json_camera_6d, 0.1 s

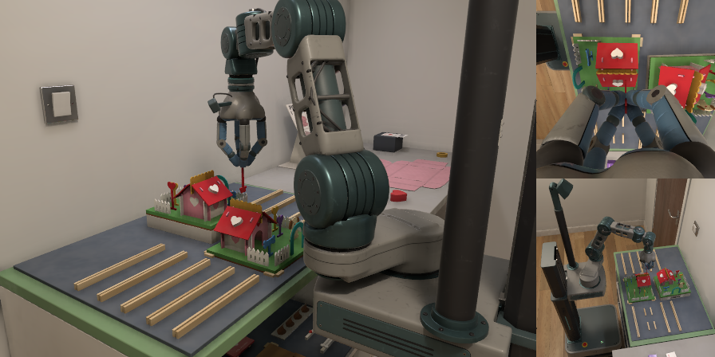R -61 -45 1045, 0 96 27, -20 -27 94, 4, tips 0 -11 157, 12 0 157, 0 12 157, -11 0 157. Base. Camera 470, 0 -96 -27
{"arm": {"position": [-0.061, -0.045, 1.045], "rotation": [-0.980, 0.053, -0.190, -0.197, -0.265, 0.944], "gripper": 0.004, "thumb": [0.000, -0.011, 0.157], "index": [0.012, 0.000, 0.157], "middle": [0.000, 0.012, 0.157], "ring": [-0.011, 0.000, 0.157]}, "base": [0.000, 0.000, 0.000]}

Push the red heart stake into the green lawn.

{"arm": {"position": [-0.034, -0.021, 1.092], "rotation": [-0.981, 0.056, -0.187, -0.195, -0.270, 0.943], "gripper": 0.000, "thumb": [0.000, 0.004, 0.149], "index": [-0.009, -0.001, 0.144], "middle": [0.000, -0.006, 0.145], "ring": [0.008, -0.001, 0.145]}, "base": [0.000, 0.000, 0.000]}
